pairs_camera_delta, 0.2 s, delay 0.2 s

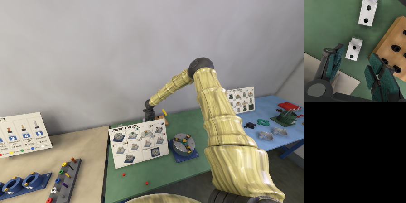R -21 215 999, 0 83 56, 86 -29 43, 56. Base. Camera 832, 0 -82 -57

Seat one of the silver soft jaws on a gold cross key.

position x=-3 y=+8 z=+4 rotation rx=+0.2 ry=-0.1 rz=+0.0 | base forward=+0 left=+0 turn_left=+0.0
